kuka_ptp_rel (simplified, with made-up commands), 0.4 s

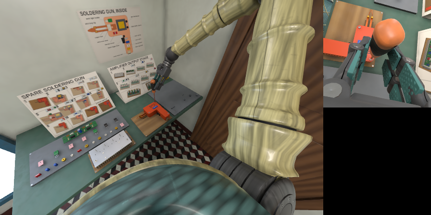R joints 143 33 7 101 4 -55 67, 704 -282 1002, -12 58 -80, 98 18 -1, 32. Torso joints 606. Base. Head -27 47. Camera 121 -36 1454, 61 -30 -73, -45 -89 0

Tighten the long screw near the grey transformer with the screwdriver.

PTP_REL {A1 3.66, A2 0.27, A3 -3.28, A4 5.35, A5 5.04, A6 9.83, A7 6.61}
GRIP(0.0)
